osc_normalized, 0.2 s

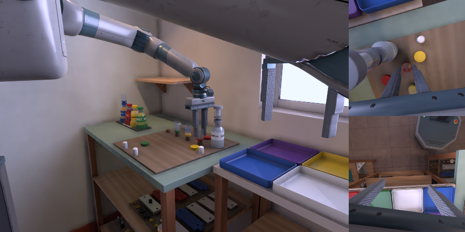R 541 -326 252, 0 0 -100, 0 100 0, 128. L 641 200 65, 0 0 -100, -100 -9 0, 32. Base. Camera 133 -619 374, 41 88 -23, 90 -43 -3

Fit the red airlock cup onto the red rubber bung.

[0.000, 0.000, 0.000, 0.000, 0.000, 0.000, -1.00, 0.000, 0.000, 0.000, 0.000, 0.000, 0.000, 0.58, 0.000, 0.000, 0.000]
